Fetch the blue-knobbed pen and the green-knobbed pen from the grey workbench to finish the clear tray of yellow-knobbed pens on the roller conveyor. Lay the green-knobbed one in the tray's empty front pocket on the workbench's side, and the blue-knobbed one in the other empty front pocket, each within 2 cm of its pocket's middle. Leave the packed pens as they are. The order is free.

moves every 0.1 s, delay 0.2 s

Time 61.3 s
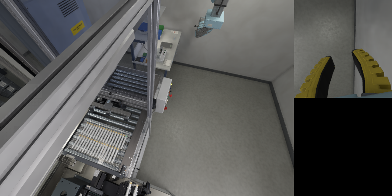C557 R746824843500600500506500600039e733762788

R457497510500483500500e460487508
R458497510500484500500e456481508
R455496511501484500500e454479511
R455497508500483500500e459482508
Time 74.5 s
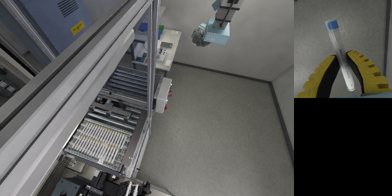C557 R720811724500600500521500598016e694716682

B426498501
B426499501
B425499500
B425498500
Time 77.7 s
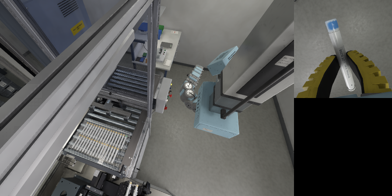C557 R649811505500600500521500598016e624716463

B475499500
B478499500
B480500500
B484500500
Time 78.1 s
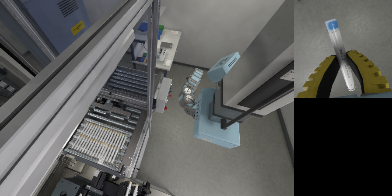C557 R645811492500600500521500598016e620716450

B487500500
B491500500
B494500500
hold
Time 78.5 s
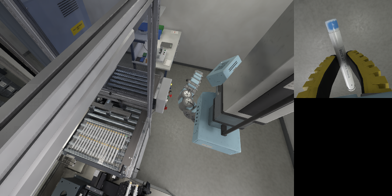C557 R643811485500600500521500598016e617716443

B496500500
B490500500
B481499500
B472499500
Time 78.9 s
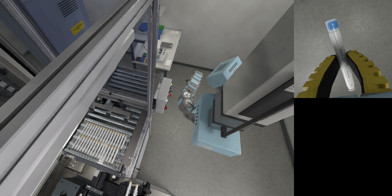C557 R642811483500600500521500598016e616716440

B465500500
B458500500
B452499500
B446499500
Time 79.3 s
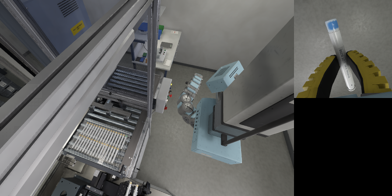C557 R639811473500600500521500598016e613716431

B441499501
B437499501
B434499500
B432499500
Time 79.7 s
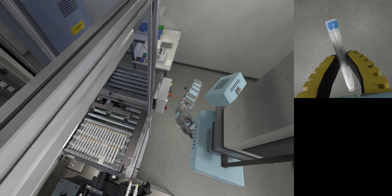C557 R632811451500600500521500598016e606716409

B430499500
B430499500
B431499500
B433499500
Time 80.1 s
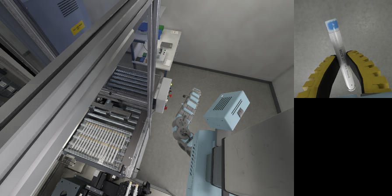C557 R622811422500600500521500598016e597716380

B435499500
B438499500
B443499500
B448499500
